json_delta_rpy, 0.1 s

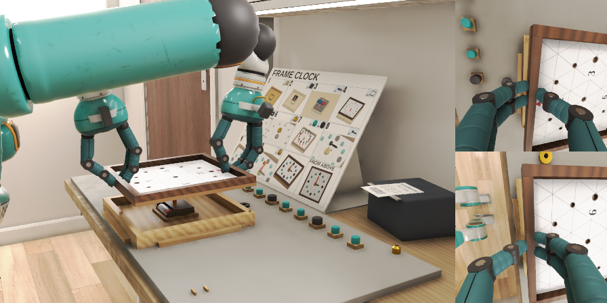R 336 4 105, 20 1 -98, 98 0 20, 7, tips 0 -13 145, 12 11 148, -12 11 146. L 547 -35 106, -23 1 -97, -97 1 23, 7, tips 0 14 146, 12 -11 146, -12 -11 146. Base. Camera 121 -825 337, 46 86 -22, 88 -47 -1

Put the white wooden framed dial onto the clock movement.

{"right": {"position": {"x": -0.4, "y": -1.0, "z": -1.7}, "rotation": {"roll": 0.0, "pitch": -0.2, "yaw": 0.4}, "grip": 0.00}, "left": {"position": {"x": -0.6, "y": 1.6, "z": -2.0}, "rotation": {"roll": 0.6, "pitch": 0.4, "yaw": 0.4}, "grip": 0.00}}
